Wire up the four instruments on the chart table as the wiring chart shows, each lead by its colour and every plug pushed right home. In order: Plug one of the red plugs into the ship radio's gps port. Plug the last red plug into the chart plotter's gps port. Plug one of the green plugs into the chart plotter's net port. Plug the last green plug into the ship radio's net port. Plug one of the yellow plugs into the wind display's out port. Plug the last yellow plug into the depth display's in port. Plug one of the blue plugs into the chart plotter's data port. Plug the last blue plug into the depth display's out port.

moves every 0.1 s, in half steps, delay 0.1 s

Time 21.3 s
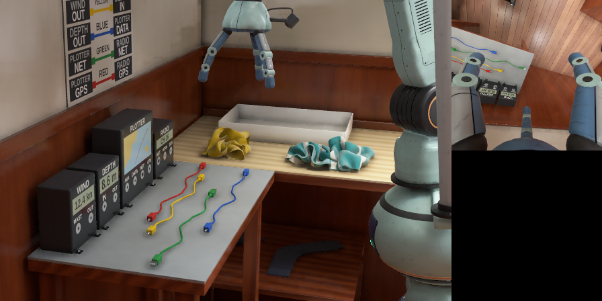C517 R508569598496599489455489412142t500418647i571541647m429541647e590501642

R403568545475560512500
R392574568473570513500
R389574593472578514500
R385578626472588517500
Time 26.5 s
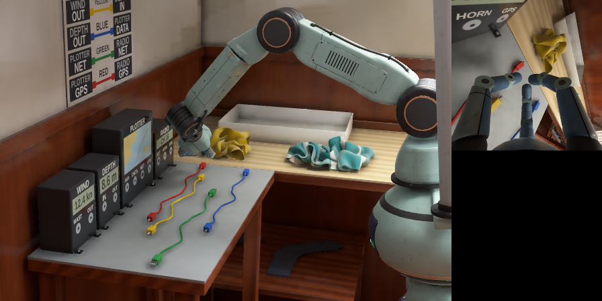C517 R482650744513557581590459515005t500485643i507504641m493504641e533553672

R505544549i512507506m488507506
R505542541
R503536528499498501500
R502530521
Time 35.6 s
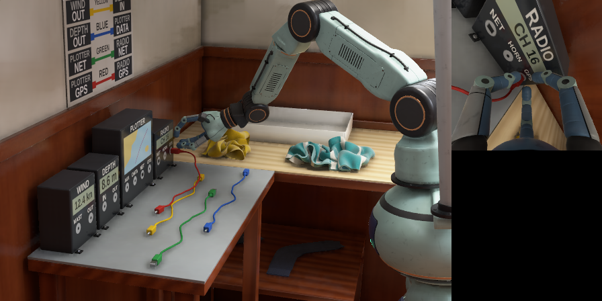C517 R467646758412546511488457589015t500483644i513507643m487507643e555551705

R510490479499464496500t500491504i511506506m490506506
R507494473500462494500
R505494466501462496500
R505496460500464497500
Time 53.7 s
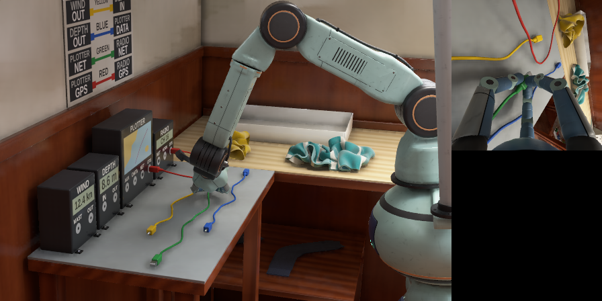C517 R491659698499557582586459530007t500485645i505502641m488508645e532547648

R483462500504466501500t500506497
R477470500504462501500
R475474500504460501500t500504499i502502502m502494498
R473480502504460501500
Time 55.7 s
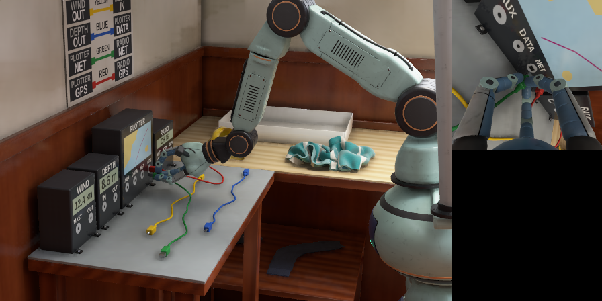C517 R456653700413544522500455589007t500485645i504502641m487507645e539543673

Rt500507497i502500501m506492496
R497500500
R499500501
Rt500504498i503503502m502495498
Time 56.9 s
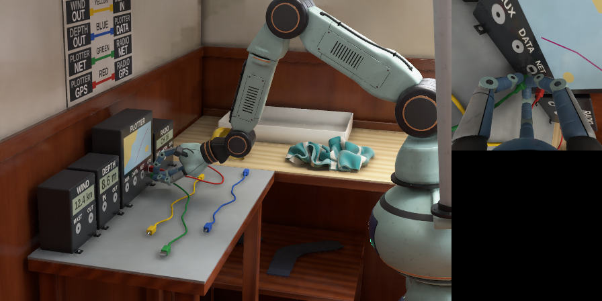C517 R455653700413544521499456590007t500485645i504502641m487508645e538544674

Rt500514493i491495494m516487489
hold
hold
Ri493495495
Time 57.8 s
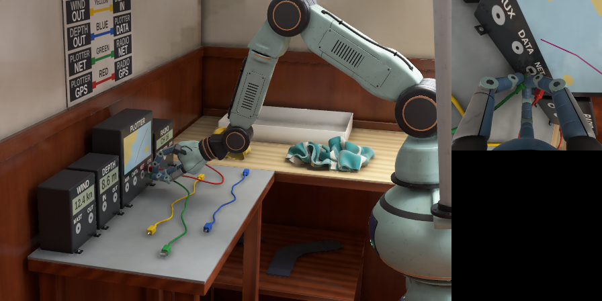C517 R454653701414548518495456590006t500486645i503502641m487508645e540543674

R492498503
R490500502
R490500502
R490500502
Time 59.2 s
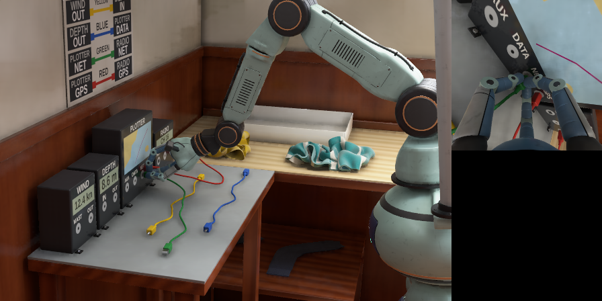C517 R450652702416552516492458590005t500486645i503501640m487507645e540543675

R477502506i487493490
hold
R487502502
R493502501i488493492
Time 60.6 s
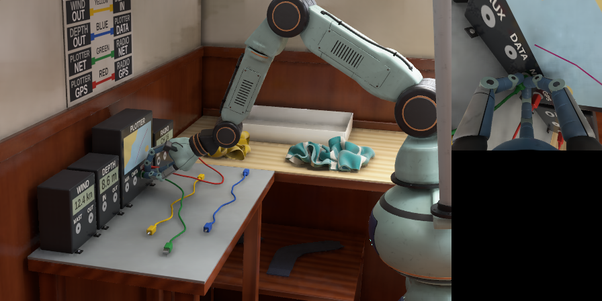C517 R449652702416551516492457590005t500486645i502501640m487507645e539544675

Rt500497500i503502500m497501500
Rt500495500i505503501m496502500
Rt500492500i512507504m494503500
Rt500493501i513508506m494503501
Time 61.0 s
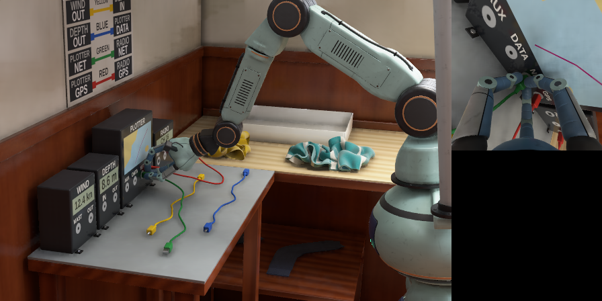C517 R449652702416551516492458590011t500483645i505502640m484509646e539543675

Rt500496501i512507505m497502501
hold
Ri506504502
R500496500i507504503
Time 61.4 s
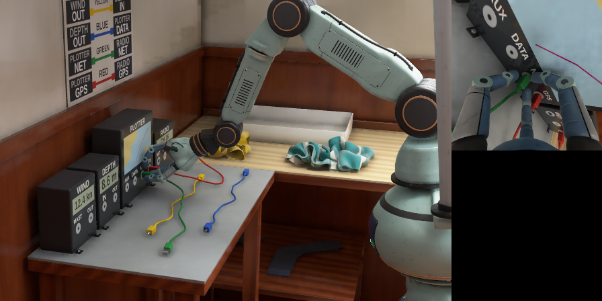C517 R450653702416552516492458590027t500476646i515509644m479512647e539543675

R504484499i508505503
R508470497500496500500t500501500i504503502m502499499
R511468497501486499500i504503502m501500500
R513476496501476499500i502501501
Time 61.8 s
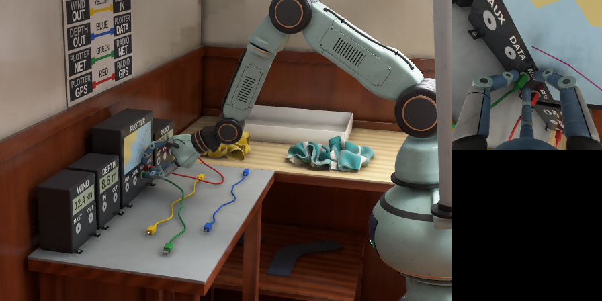C517 R451649701416551515491457590031t500476647i520511646m480512647e541540674

R511482491499468499500i500499500
R514486489499464499500
R515488484500464497500
R514490480500462497500i499500500
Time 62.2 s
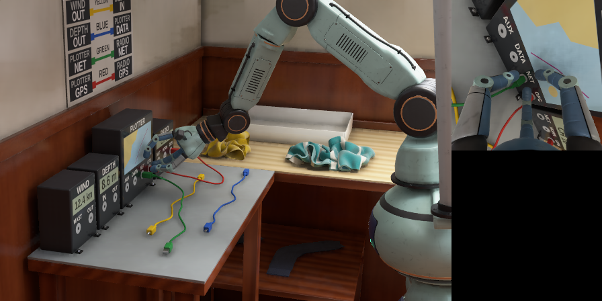C517 R453645699415552497471457586031t500477646i521512647m480512647e545537678

R514492474499462499500
R515494470499462499500
R517498466501462499500
R515500462501462499500
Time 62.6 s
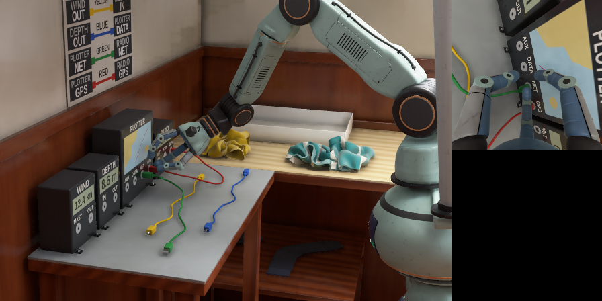C517 R457643693420554475448458575030t500477646i520512647m480512647e547537682

R516500455499462499500
R518502453499464499500
R521504447501462499500
R521504442501462499500
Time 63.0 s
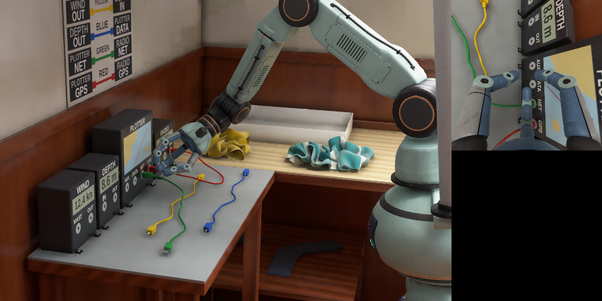C517 R461643683430555454430458557030t500477646i520512647m480512647e547539683

R522502435501462499500
R522504429500462497500
R522504423500462497500
R522504418501462499500
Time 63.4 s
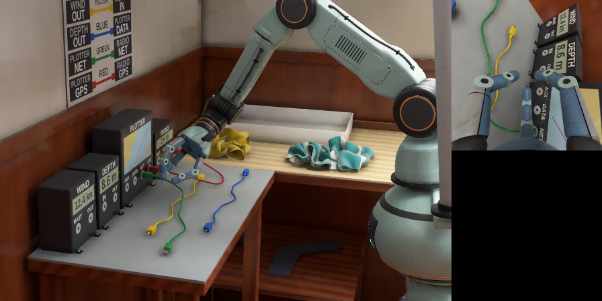C517 R466644669446556437416458535030t500477646i520512647m480512647e545540681

R523506413500464500500
R524508409500462500500
R526512408501464499500
R526514408501464499500
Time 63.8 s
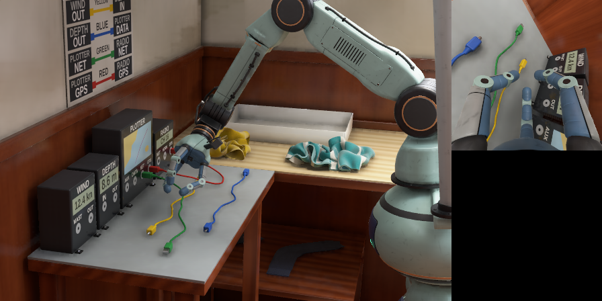C517 R471645650465557426410458511030t500477646i520512647m480512647e541541675

R522514423501470499500
R515510445500478500500
R510506465500486500500
R507504479
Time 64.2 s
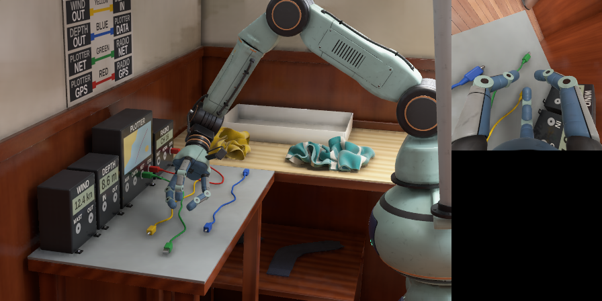C517 R476648633482558420409459490030t500477646i520512647m480512647e537542668

R504504487500498500500
R503502494
hold
R500500500
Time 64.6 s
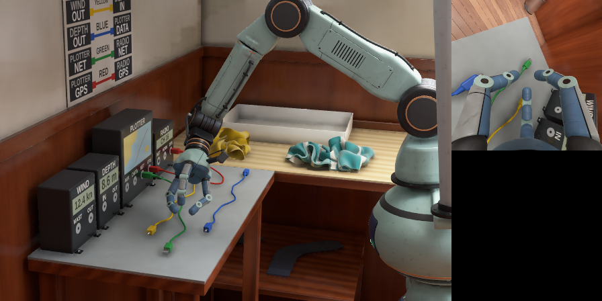C517 R478649630485558420410459488030t500477646i520512647m480512647e537543666

hold
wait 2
R493508485
R485516466500498500500
R480524449500496500500
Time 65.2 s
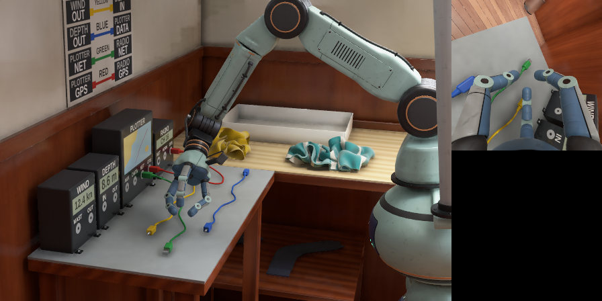C517 R477650628485558420410459487030t500477646i520512647m480512647e536543666

R477530441500496500500
R477536441500496500500
R481538448497496500500
R488536461
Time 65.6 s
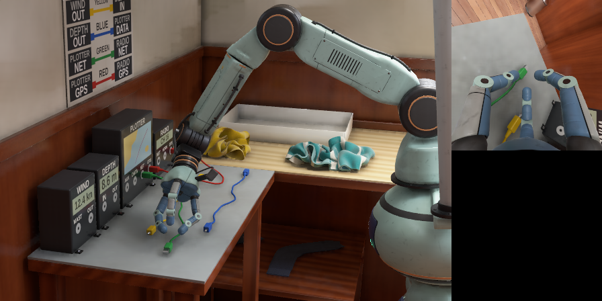C517 R472657616488558419410459484030t500477646i520512647m480512647e531550660

R494532475500500500500
R496520487
R499514493t500506500i494496500m505497500
R500508497t500512500i489494500m510494500
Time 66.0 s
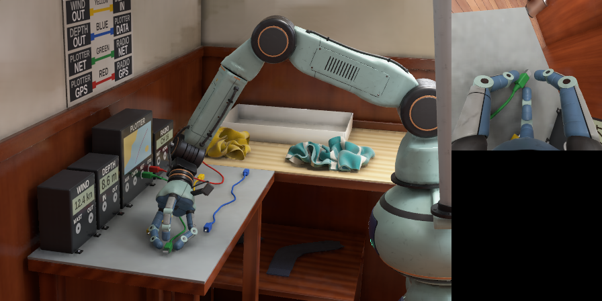C517 R470663611489557419410459484030t500477646i520512647m480512647e528556656

R500506500t500503500i497498499m503498499
R500506500t500506497i490494495m510494495
Rt500509495i487492492m514491492
Rt500511495i485491491m516489491
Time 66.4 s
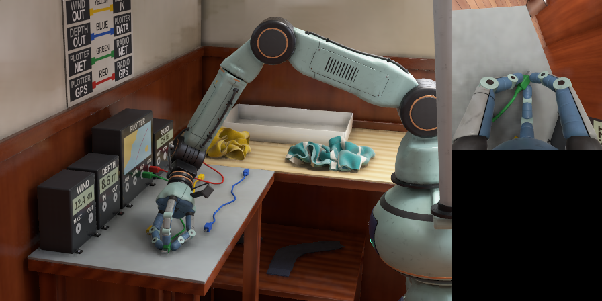C517 R470664611488557419410459484012t500485645i511506645m487509646e528557656

R499502501i490495494m513489492
Ri492495495m513488492
R500502500
hold
hold
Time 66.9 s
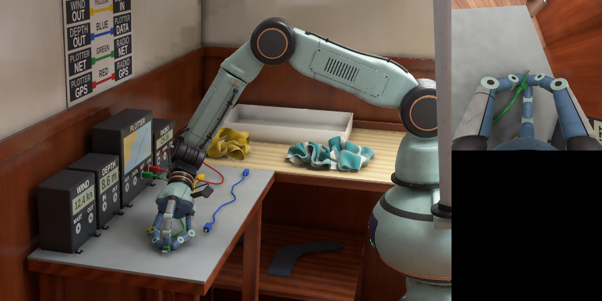C517 R470664611488557419410459484008t500486645i507504643m488509646e527557656

R500490503t500516492i485492490m520484485
R500478506t500519489i482490486m523481481
R502470513500508500500t500517490i486492490m521482483
R502466524499520501500t500513493i492495495m517485488
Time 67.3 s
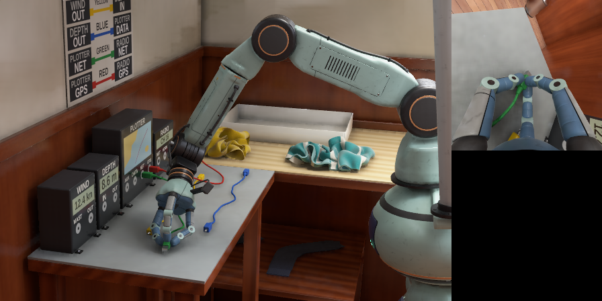C517 R470661611488557419410459485006t500487645i504502641m488509646e528555657

R503466542499530501500i493496495m517485487
R503468559497534500500m517484487
R502472572496536501500m516484487
R501476585496538501500
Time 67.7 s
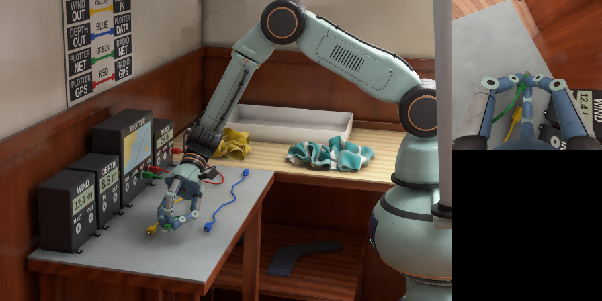C517 R470654622469556423409458506006t500486645i504502641m488508646e534546660

R502478595496538501500
R504482602497536503500
R504486607499536501500
R503490606499536501500t500514492i493496496m516483487
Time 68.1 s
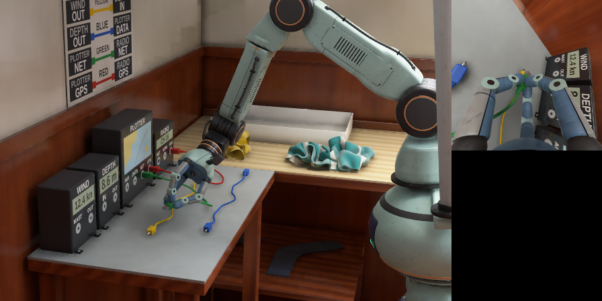C517 R471649643448553433415457532006t500486645i504502641m488508646e540540669

R504494607499534501500
R504494607499534501500t500515491i492496495m517482485
R504494605497534503500t499514492i494497496m516482486
R504496605499534504500
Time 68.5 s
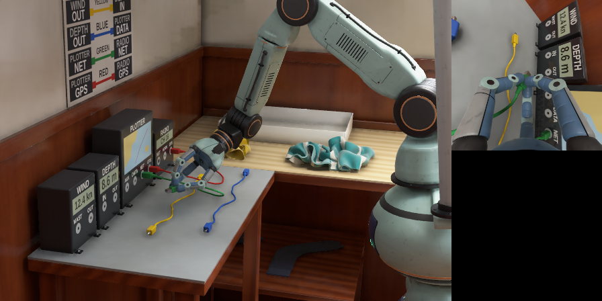C517 R471648667432551448427457553006t500486645i504502641m488508646e545537678

R501500605500532503500t499517490i492496494m518481484
R497502606500534503500t499516491i494497496m517482485
R494504603500536503500t499517490i492496495m518481484
R494506603500536503500t499519489i490495494m521480482
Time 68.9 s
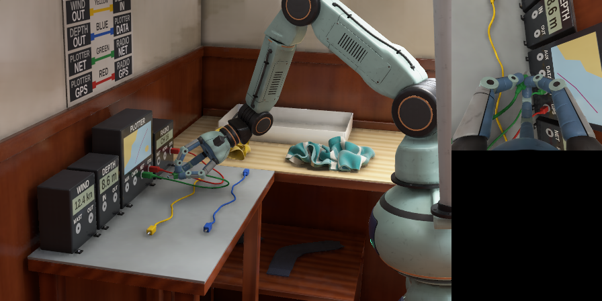C517 R471648690420549466443456570006t500486645i504502641m488507646e549538686

R495506605500536503500t499522487i488493491m523478479
R495506605500538503500t499522487
R494508595500538503500t499522487i489494492
R490510588500540503500t499522487
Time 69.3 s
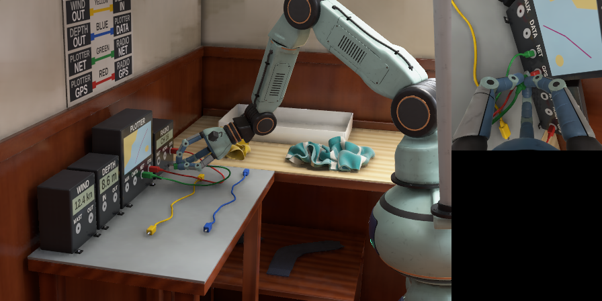C517 R470649714413547488465456583005t500486645i503501641m488507646e551541692

R482510572501540504500
R479512558501538504500
R481514540501532504500t499522487i490494493m523477478
R483512523501524501500
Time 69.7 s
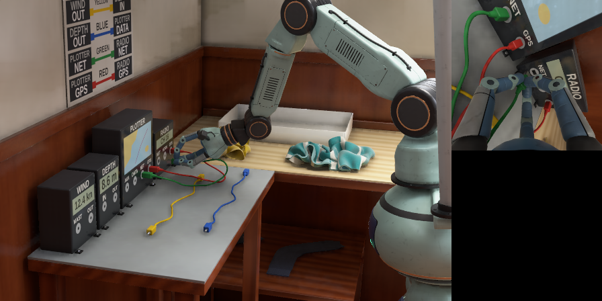C517 R466651729411545512490455589005t500486645i503501641m488507646e550545694

R486510509501516501500
R489506503501510501500t499519489i493496496m521478481
R493506501t499515492i499499500m516480486
R496504501t499516491m516480485
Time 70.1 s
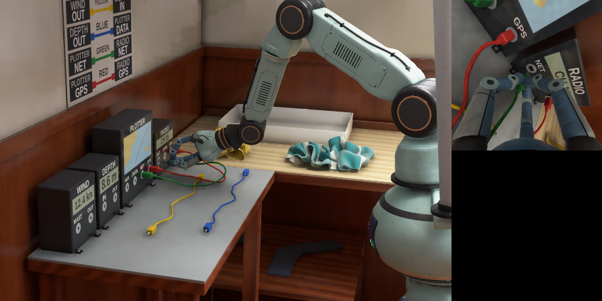C517 R464653732413544522500455589005t500486645i503501641m488507646e547547692

R497502500t499517491
Rt499517491
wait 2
Rt499517490
Rt499517490
Rt499517490i499499499
Rt499517490
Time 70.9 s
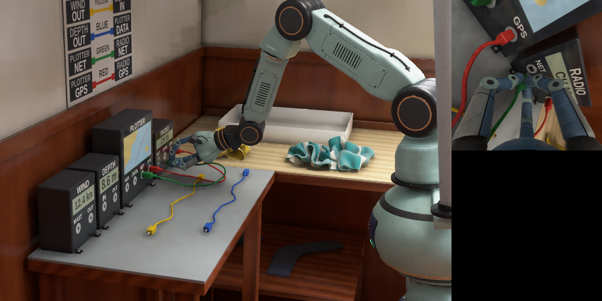C517 R463653732413544522500455589005t500486645i504501642m488507646e546548692

Rt499517491m517480485
Rt499517491
Rt499517491i500499500
R496498501t499517490
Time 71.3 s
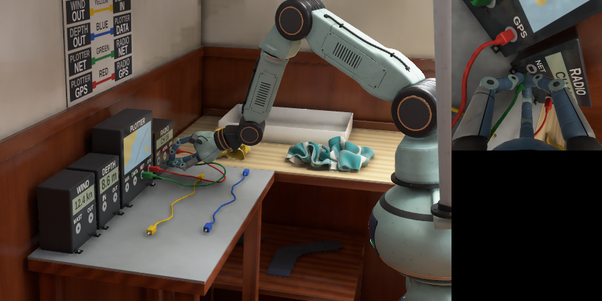C517 R463653732413544522500455589006t500486645i504502642m488507646e546548692

R490496502500500503500t498517490
R490496502t498517490
R490498502t498517490
R492500503t498517490
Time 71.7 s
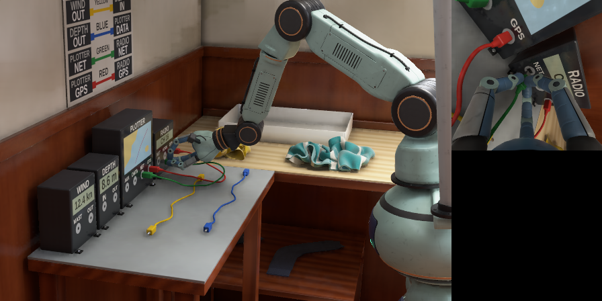C517 R462653732412543522500455589006t500486645i504501642m488507646e546548692

R492500503t498517490
R490500502t498517490
R490500502t498517490m517480484
R493500501t498517490
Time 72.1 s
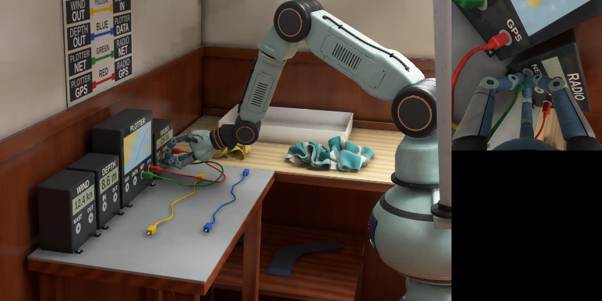C517 R460653733412543522500455589006t500486645i504501642m488507646e545549692

Rt498518489i499499499m519480483
Rt498520488i496498498m521478481
Rt498522486i494496496m524477478
R497500500501500501500t498522487i493496495m524477477
R493500501t498521488m522477479
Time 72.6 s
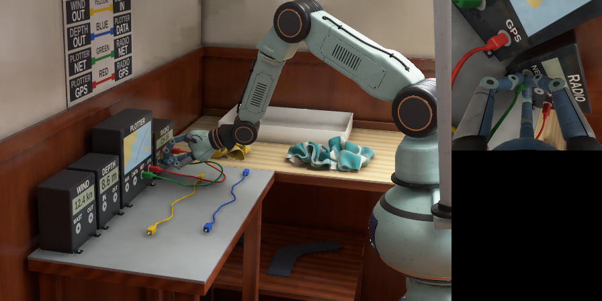C517 R459653733413543522500455589005t500486645i504501642m488507645e545549692

R486500503t498521488i493496496
R482498504t498521488
R482498504t498521488
R480500506t498521488i494497497
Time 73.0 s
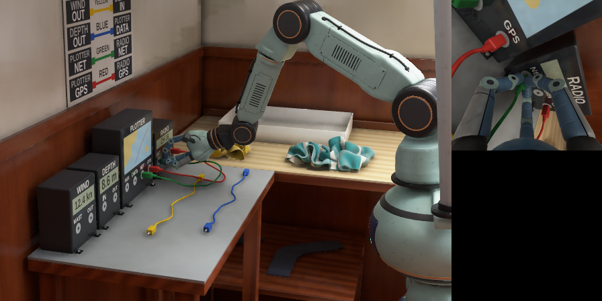C517 R458653733412543522500454589005t500486645i504501641m488507645e545550692

R477500506t498521488i495497497
Rt498521487
Rt500520489i484492487m526485481
R489500503
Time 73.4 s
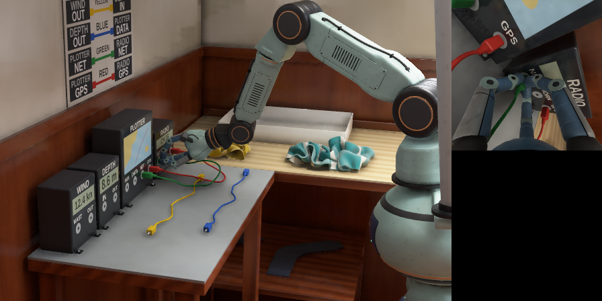C517 R457653734413543522500454589005t500486645i503501641m488507645e544550692

R493500501
R500500500
R503500500
R503500500
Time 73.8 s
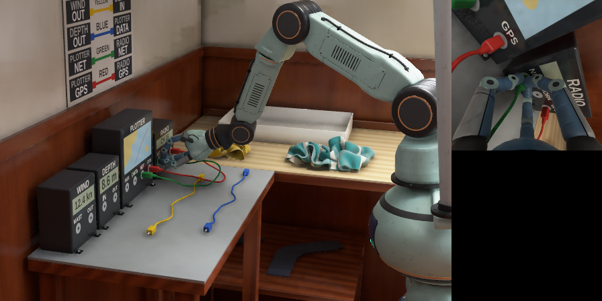C517 R457653733412543522500454589005t500486645i503501641m489508645e544550692

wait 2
Rt500510495i492495494m513490492
R501500499t500500499i499500500m501500500
Rt500498500i502501500m498501500
Rt500496500i504502501m497502500
Rt500492500i512507502m494503499
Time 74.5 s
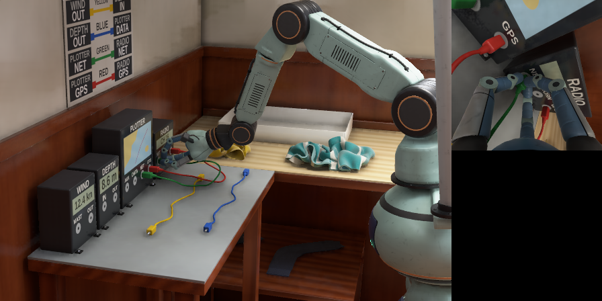C517 R457653733412542522501454589008t500484645i503502641m487510646e544550692

Rt500491501i514508504m492503500
Rt500495501i512507504m494502501
Ri508505503
hold
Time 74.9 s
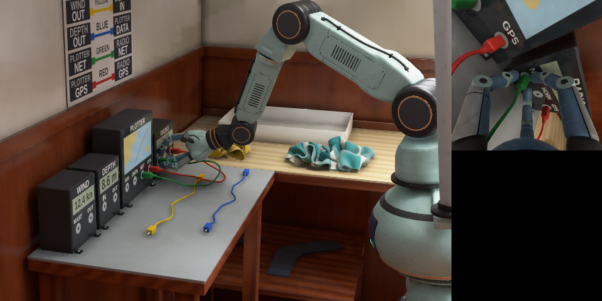C517 R457653733412542522500454589028t500476646i516509645m480512646e544550692

Ri504503501m500499500
R501490499i504503502
R507474499500498500500i505503502
R510468498499492499500t500502499i499500500m503498499
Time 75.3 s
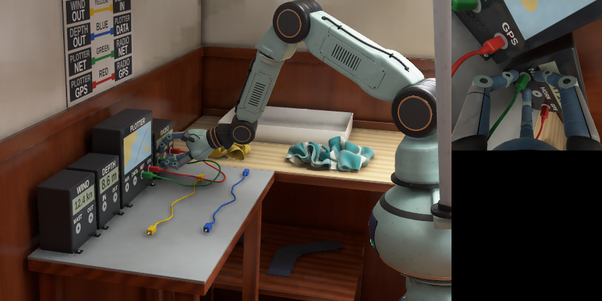C517 R458651733412542522500454589031t500476646i519511646m479512647e545549692

R510472496500480497500t500506498i493496497m508496497
R510478493500472497500t500509496i487493494m512493494
R511484489499466496500t500498501i501501501m499501501
R511486483499462496500t500496502
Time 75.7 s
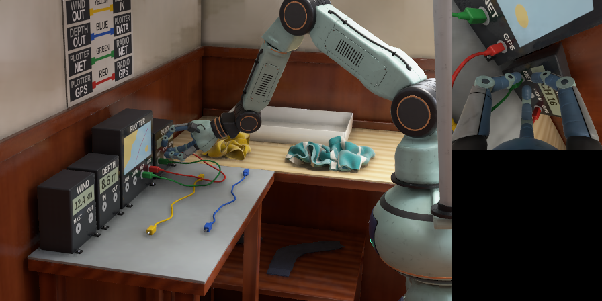C517 R460646731411544508486454588015t500483644i512507643m488507643e549545693

R508488477499462496500m493504504
R507494473500462494500m496502501
R507498467501462496500
R505498463500464497500i501500500
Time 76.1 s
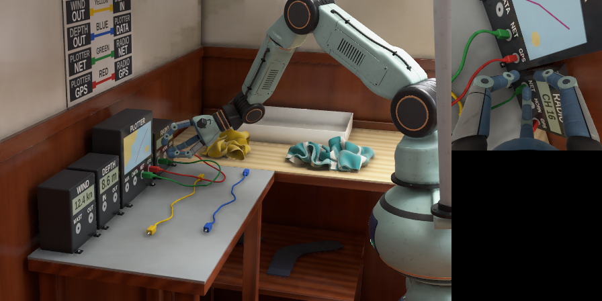C517 R462644725413547484461455580029t500477646i519512647m481511647e552544697

R505498458500462497500
R504500450501462496500
R502502443501462496500
R501504436501462496500
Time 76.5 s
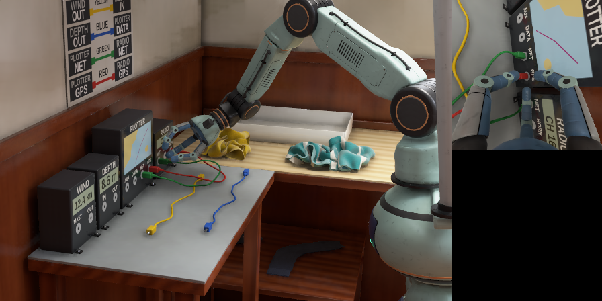C517 R463644715422550461439456566030t500477646i520511647m480511646e551546698

R501504431501462496500
R498504422501462496500
R498504417503464497500
R496504412503464497500
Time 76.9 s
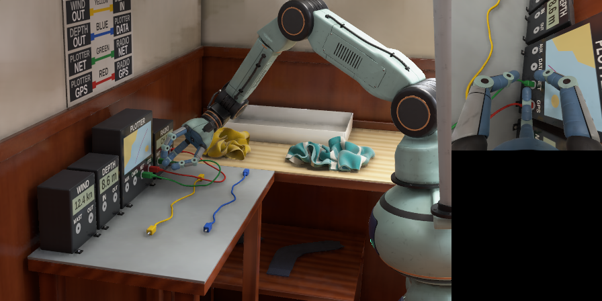C517 R463645698437553443422457546030t500477646i520511647m480512646e548548695

R496504407501462499500
R496508401503462497500
R495510397503464497500
R495510397503464497500
